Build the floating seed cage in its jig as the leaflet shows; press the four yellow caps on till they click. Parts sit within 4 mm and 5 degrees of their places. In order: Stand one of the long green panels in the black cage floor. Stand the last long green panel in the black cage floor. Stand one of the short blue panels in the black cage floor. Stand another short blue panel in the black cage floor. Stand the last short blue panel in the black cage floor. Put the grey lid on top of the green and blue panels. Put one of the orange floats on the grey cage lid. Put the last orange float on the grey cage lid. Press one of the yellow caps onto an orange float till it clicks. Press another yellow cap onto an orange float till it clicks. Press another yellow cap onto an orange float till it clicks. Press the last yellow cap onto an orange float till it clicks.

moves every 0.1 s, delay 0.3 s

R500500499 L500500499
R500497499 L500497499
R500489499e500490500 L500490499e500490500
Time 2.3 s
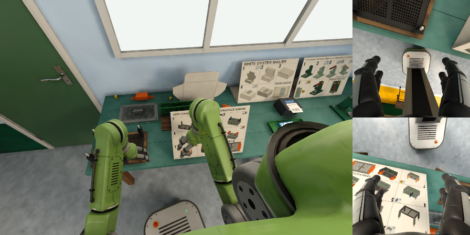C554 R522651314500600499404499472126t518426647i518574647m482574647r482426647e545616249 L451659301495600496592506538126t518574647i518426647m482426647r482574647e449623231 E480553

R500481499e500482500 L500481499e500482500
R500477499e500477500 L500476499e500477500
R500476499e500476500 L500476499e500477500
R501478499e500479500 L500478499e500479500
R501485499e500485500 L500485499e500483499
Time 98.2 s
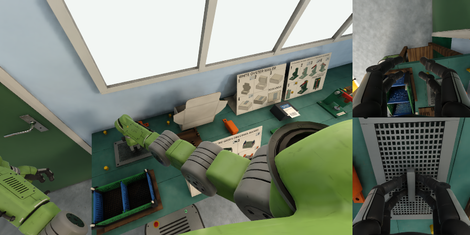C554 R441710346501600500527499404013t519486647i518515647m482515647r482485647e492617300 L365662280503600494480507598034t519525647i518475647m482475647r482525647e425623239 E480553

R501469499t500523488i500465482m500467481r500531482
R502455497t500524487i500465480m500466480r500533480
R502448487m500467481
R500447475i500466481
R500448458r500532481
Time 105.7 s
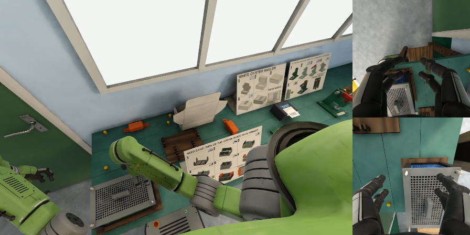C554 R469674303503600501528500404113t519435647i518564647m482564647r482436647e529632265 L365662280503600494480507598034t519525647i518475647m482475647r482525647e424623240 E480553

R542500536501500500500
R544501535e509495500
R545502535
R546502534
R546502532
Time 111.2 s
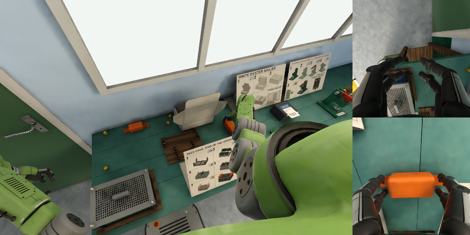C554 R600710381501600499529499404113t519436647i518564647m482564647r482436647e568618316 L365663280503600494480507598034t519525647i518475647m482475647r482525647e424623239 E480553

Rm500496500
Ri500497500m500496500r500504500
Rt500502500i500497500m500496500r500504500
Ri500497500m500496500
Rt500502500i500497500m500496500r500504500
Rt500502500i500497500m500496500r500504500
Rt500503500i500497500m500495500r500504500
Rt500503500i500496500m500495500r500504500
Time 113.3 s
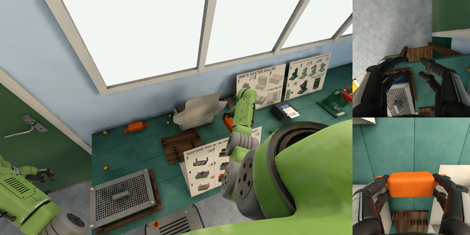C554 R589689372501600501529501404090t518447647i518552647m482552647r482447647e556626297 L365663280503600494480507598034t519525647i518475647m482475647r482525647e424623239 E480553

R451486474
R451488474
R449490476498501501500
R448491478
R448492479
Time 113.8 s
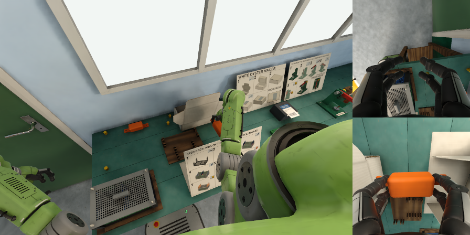C554 R561678357502600501529500404090t518447647i518552647m482552647r482447647e546629281 L365663280503600494480507598034t519525647i518475647m482475647r482525647e424623239 E480553

R448493479
R448494479
R448496479
R448497478
R448497478
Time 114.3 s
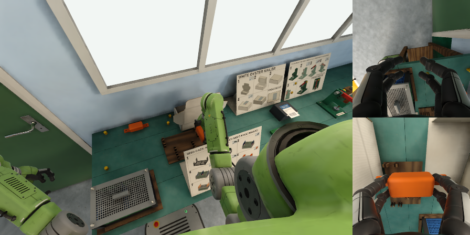C554 R536674347502600500528500404090t518447647i518552647m482552647r482447647e540629272 L365663280503600494480507598034t519525647i518475647m482475647r482525647e424623240 E480553

R448497476
R449496474500500501500
R451497470
R453499466
R457499462
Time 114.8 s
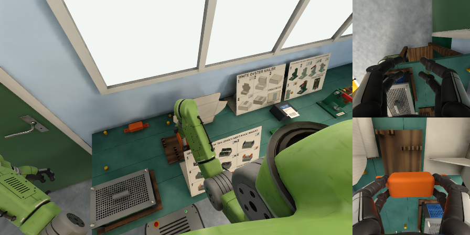C554 R508672335502600500528499404090t518447647i518552647m482552647r482447647e537630268 L365663280503600494480507598034t519525647i518475647m482475647r482525647e424623240 E480553

R462499459
R466499455499501501500
R469498453
R472499451
R476501450
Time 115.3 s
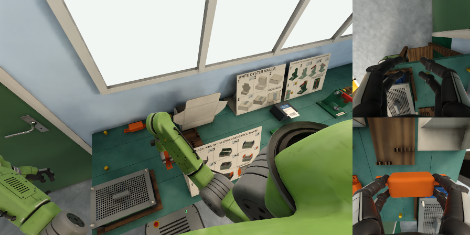C554 R483671314502600500528500404090t518447647i518552647m482552647r482447647e534632265 L365663280503600494480507598034t519525647i518475647m482475647r482525647e425623240 E480553

R481503450
R486505454
R494508468
R500508483
hold
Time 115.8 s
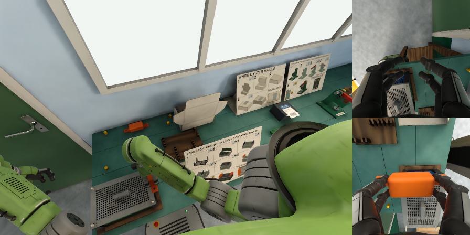C554 R470672288501600500527500404090t518447647i518552647m482552647r482447647e535634261 L365663280503600494480507598034t519525647i518475647m482475647r482525647e425623240 E480553

hold
R501500499
hold
hold
hold
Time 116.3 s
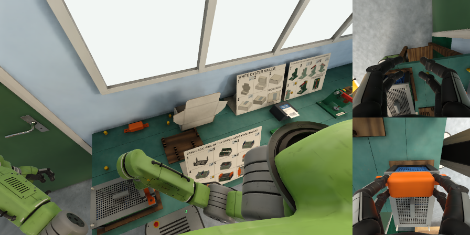C554 R470674284501600500527499404090t518447647i518552647m482552647r482447647e536636260 L365663280503600494480507598034t519525647i518475647m482475647r482525647e424623240 E480553

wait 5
R502500500
R503500500
hold
hold
hold
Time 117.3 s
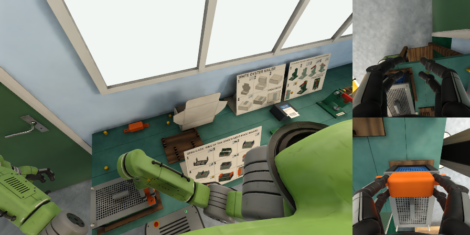C554 R470675284501600500527499404090t518447647i518552647m482552647r482447647e536636260 L365663280503600494480507598034t519525647i518475647m482475647r482525647e425623240 E480553

R501502499
R501505499
R501507499
R501509499
R502511499
R502513499
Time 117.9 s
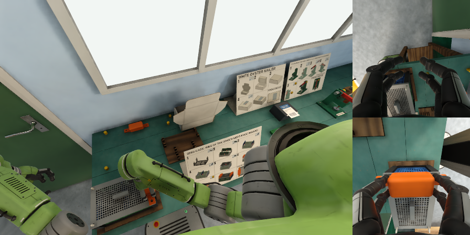C554 R470677284501600499527499404090t518447647i518552647m482553647r482447647e537637260 L365663280503600494480507598034t519525647i518475647m482475647r482525647e425623240 E480553

R502510499
R501506500
R502504500
hold
R502503499500500500500
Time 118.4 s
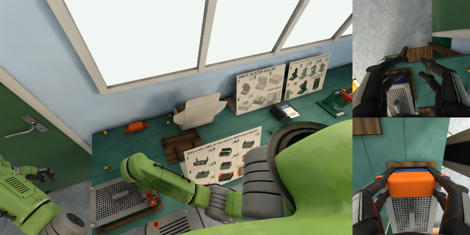C554 R470682284500600500527500404090t519447647i518553647m482553647r482447647e537639260 L365663280503600494480507598034t519525647i518475647m482475647r482525647e424623240 E480553

hold
hold
Rt500521500i500470498m500469498r500531498
Rt500507501i500490501m500489501r500511501
Rt500499500i500501500m500501500r500499500
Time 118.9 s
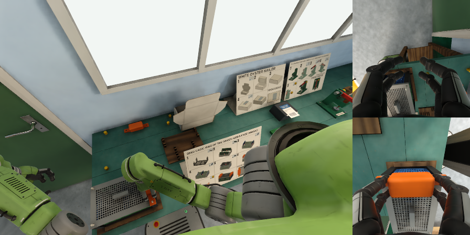C554 R470682284500600499527500404090t519447647i518553647m482553647r482447647e538639260 L365663280503600494480507598034t519525647i518475647m482475647r482525647e424623240 E480553

Rt500499500i500501500m500501500r500499500
Rt500498500i500502500m500502500r500499500
Rt500498500i500502500m500502500r500498500
Rt500494500i500506500m500505500r500495500
Rt500492500i500509500m500509500r500490500
Ri500507500m500507500r500493500
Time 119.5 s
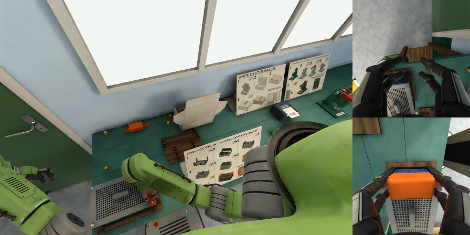C554 R471682284501600500527499404096t519443647i518556647m482556647r482444647e538640259 L365663280503600494480507598034t519525647i518475647m482475647r482525647e425623240 E480553

R501500500t500497500
hold
hold
hold
hold
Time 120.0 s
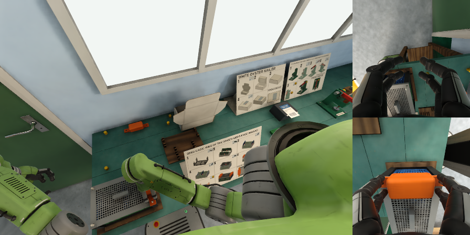C554 R471683284500600500527500404111t519436647i518563647m482563647r482436647e538640259 L365663280503600494480507598034t519525647i518475647m482475647r482525647e424623240 E480553

R502492499t500499500i500501500m500501500r500499500
R502483500
R500469503500501500500
R497457509501504500500m500501500
R490455528503511501500
R484463547504518502500
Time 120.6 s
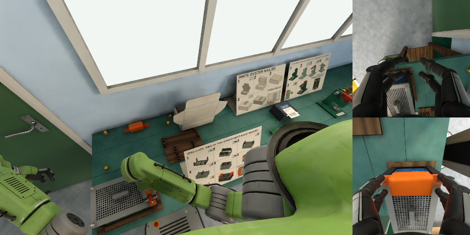C554 R471675285500600500527500404113t519435647i518564647m482564647r482435647e537637260 L365663280503600494480507598034t519525647i518475647m482475647r482525647e424623240 E480553

R481478560506523503500
R482491565507525504500
R483497566507526505500
R485497565507527506500
R487498564507527507500
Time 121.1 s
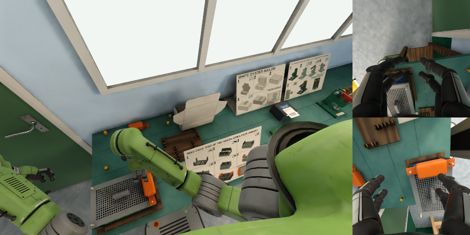C554 R463660305498600507498507400113t519435647i518564647m482565647r482435647e522629270 L365663280503600494480507598034t519525647i518475647m482475647r482525647e424623240 E480553

R489499562507526508500
R491500559507526509500
R493499558507526510500
R496499558507526510500
R498499557506525511500
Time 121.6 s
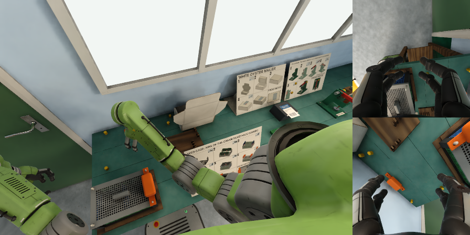C554 R454660342493598520446514417113t519435647i518564647m482565647r482435647e510631286 L365663280503600494480507598034t519525647i518475647m482475647r482525647e425623239 E480553

R500500554506525512500
R502500551506525513500
R503500546505523512500
R503501540504520511500
R503506526503513508500
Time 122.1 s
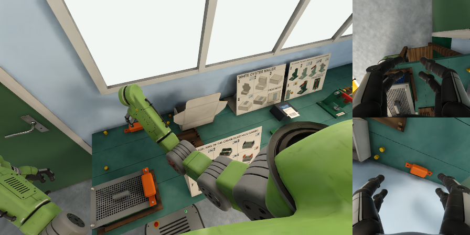C554 R451661372488593534412506452113t519435647i518564647m482565647r482435647e506626298 L365663280503600494480507598034t519525647i518475647m482475647r482525647e425623239 E480553

R502510512502506505500
R501508503
R501502499
R501500498501500501500
hold
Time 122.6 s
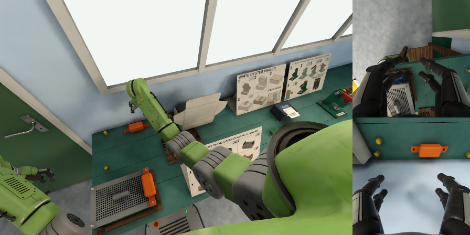C554 R451664385486591539404497472113t519435647i518564647m482565647r482435647e506624303 L365663280503600494480507598034t519525647i518475647m482475647r482525647e425623239 E480553

hold
B501501500
B501508500
B502520500
B504533500
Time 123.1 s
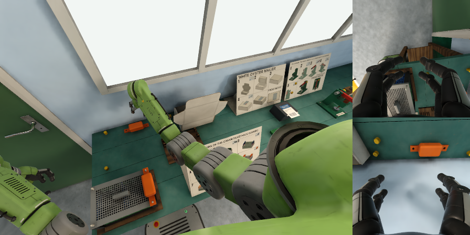C554 R450664385485590540404497472113t519435647i518564647m482565647r482435647e507625303 L365663280503600494480507598034t519525647i518475647m482475647r482525647e425623239 E480553

B505540500
B505541500
B504535500
B503523500
hold
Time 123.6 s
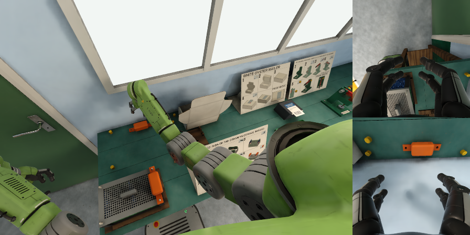C554 R449664384485590540404497471113t519435647i518564647m482565647r482435647e503625302 L364663280503600494480507598034t519525647i518475647m482475647r482525647e421623239 E480553

hold
hold
hold
hold
hold
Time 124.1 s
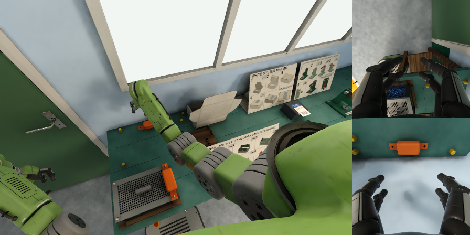C554 R452664385485590540404497472113t519435647i518564647m482565647r482435647e508625303 L367663280503600494480507598034t519525647i518475647m482475647r482525647e427623239 E480553

hold
hold
hold
hold
R502500499 L503499499
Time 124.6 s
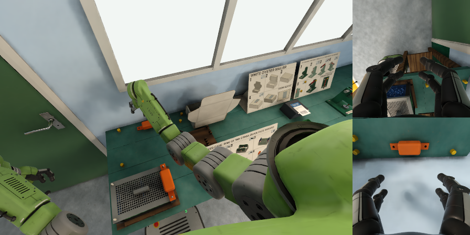C554 R451664385485590540404497472113t519435647i518564647m482565647r482435647e508625303 L366663280504600494480507598034t519525647i518475647m482475647r482525647e426623240 E480553

R500504499e498504501 L500505499e498505501
R499512499e499512501 L499513499e498513501
R500520499e500519501 L499520499e499520501
R501524499e500521500 L500524500e499523501
R502525500e500522500 L502525500e500524500
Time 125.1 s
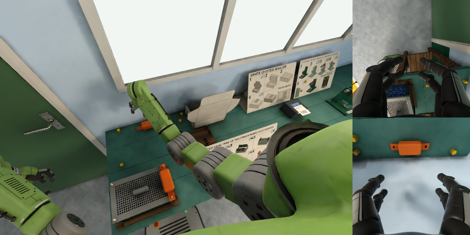C554 R450664385485590540404497472113t519435647i518564647m482565647r482435647e506626303 L365663280503600494480507598034t519525647i518475647m482475647r482525647e424624239 E480553

R502523500e500521501 L503522500e500523500
R502521499e499521501 L502521499e499522501
R501520499e499521501 L501520499e499522501
R501520499e499521501 L501520499e499522501
R501520499e499521501 L501520499e499521501
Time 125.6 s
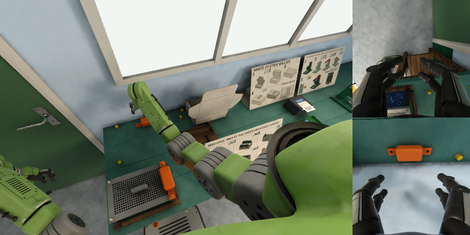C554 R450666385485590540404497472113t519435647i518564647m482565647r482435647e507626303 L365665280503600494480507598034t519525647i518475647m482475647r482525647e425625239 E480553

R501517499e499520501 L501517499e499519501
R501511499e499516502 L502511499e498515501
hold
hold
hold
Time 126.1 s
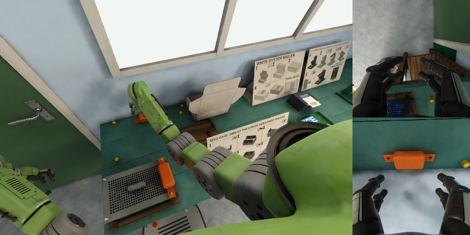C554 R450664384485590540404497472113t519435647i518564647m482565647r482435647e507625303 L365663280503600494480507598034t519525647i518475647m482475647r482525647e425623239 E480553

R502501499
hold
R502503500 L501498500
R504509500500501500500 L501492500
R506516500 L501484500
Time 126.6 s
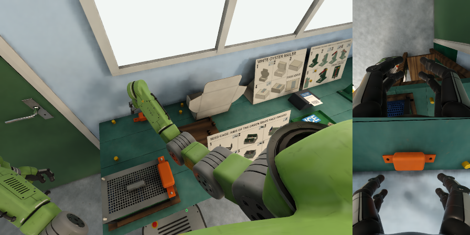C554 R450664385485590540404497472113t519435647i518564647m482565647r482435647e507625303 L365663280503600494480507598034t519525647i518475647m482475647r482525647e425623239 E480553

R505520500500501500500e502504499 L501472500e497478502
R502518500e501503500 L501465500e497470502
R501509500 L501471499
L501483499
hold
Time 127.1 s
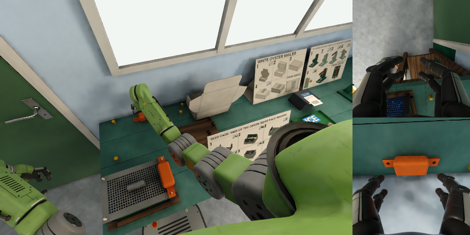C554 R451673385486591540404497473113t519435647i518564647m482565647r482435647e508627302 L365653280503600494480506598034t519525647i518475647m482475647r482525647e424615240 E480553

hold
L502499499
hold
hold
hold
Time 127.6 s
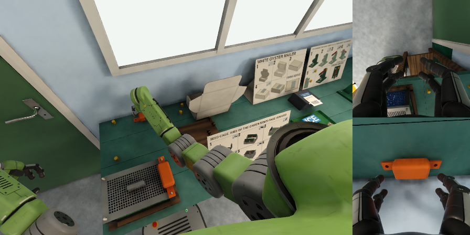C554 R451673385486590540404497473113t519435647i518564647m482565647r482435647e508627302 L365648280503600494480507598034t519525647i518475647m482475647r482525647e424612240 E480553

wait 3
R501499499
hold
R501499499
hold
hold
R501502499
R501506498
R502513498
R502519498
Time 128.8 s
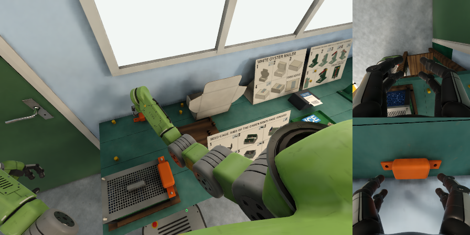C554 R451673385486590540404497473113t519435647i518564647m482565647r482435647e508628302 L365648280503600494480507598034t519525647i518475647m482475647r482525647e424612240 E480553

R502522499
R502521499
R502514499
R502508500
R501503500
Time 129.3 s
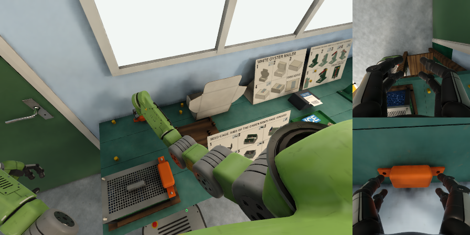C554 R451683384486590540404497473113t519435647i518564647m482565647r482435647e508629301 L365648280503600494480507598034t519525647i518475647m482475647r482525647e424612240 E480553

hold
hold
hold
Rt500505500i500496500m500495500r500505500
hold
Rt500505500m500495500
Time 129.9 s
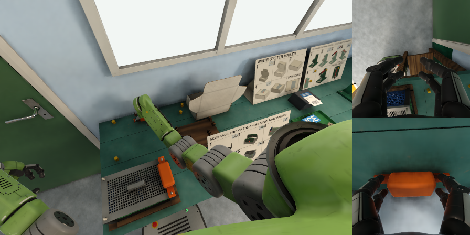C554 R452686385486590540404497473112t519436647i518564647m482564647r482436647e509629301 L365648280503600494480507598034t519525647i518475647m482475647r482525647e424612240 E480553

Ri500496500m500495500r500505500
Rt500502500m500495500r500505500
Ri500496500m500495500r500505500
Rt500502500i500496500m500495500r500505500
Rt500503500i500496500m500495500r500505500
Rt500503500i500496500m500499500r500501500
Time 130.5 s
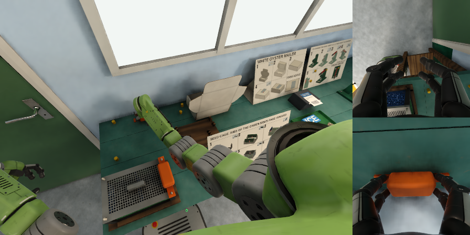C554 R452686385486590540404497473099t519442647i518557647m482556646r482444647e509629301 L365648280503600494480507598034t519525647i518475647m482475647r482525647e424612240 E480553

Rt500504500i500496500
Rt500504500i500501500
Ri500494500m500493501r500507501
Rt500514500i500478500m500476500r500523500
Rt500524499i500462496m500461496r500538496
R501496499t500528498i500458494m500457493r500543494
R501490500m500458494
R500477497500498500500i500460494m500459494
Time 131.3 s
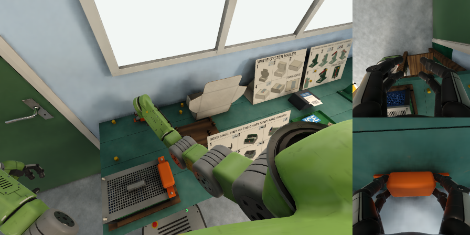C554 R452686385486590540404497473091t519446647i518553647m482553647r482446647e509629301 L365648280503600494480507598034t519525647i518475647m482475647r482525647e424612240 E480553

R498462491500496500500
R493451479498492498500
R485447464497486496500 L501499499
R480447452496481496500
R479448446495478496500
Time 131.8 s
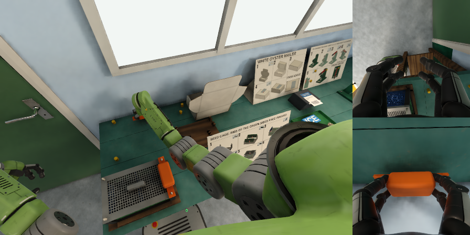C554 R450671380484591539406498467090t519447647i518552647m482552647r482447647e508629300 L365648280503600494480507598034t519525647i518475647m482475647r482525647e424612240 E480553

R480456444495476496500
R481472444495476497500
R483486443496476498500
R485495442496476499500
R488499440497476499500
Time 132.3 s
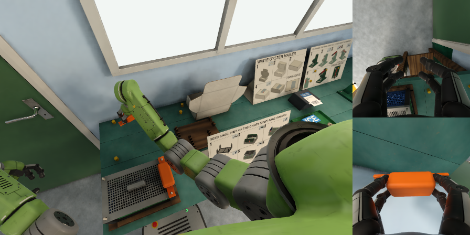C554 R441649356478594527423500436090t519447647i518552647m482552647r482447647e503626294 L365648280503600494480507598034t519525647i518475647m482475647r482525647e424612240 E480553

R489501438497476500500
R490500437497476501500
R492499437498476502500
R494499436498476502500
R495500434499476503500
